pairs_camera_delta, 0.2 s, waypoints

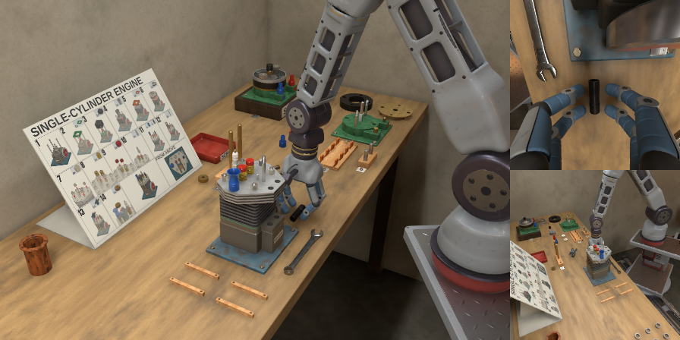R 105 92 1275, -5 86 51, -86 -29 42, 30, tips 18 -23 147, 18 23 147, -18 22 147, -18 -22 147. Base. Camera 761, 0 -86 -52

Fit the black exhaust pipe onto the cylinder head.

position x=-3 y=+10 z=+1 rotation rx=+0.0 ry=+0.0 rz=+0.1 grip=+1 thumb thumb_x=+0 thumb_y=+0 thumb_z=+0 index index_x=+0 index_y=+0 index_z=+0 middle middle_x=+0 middle_y=+1 middle_z=+0 ring ring_x=+0 ring_y=+0 ring_z=+0 | base forward=+0 left=+0 turn_left=+0.0
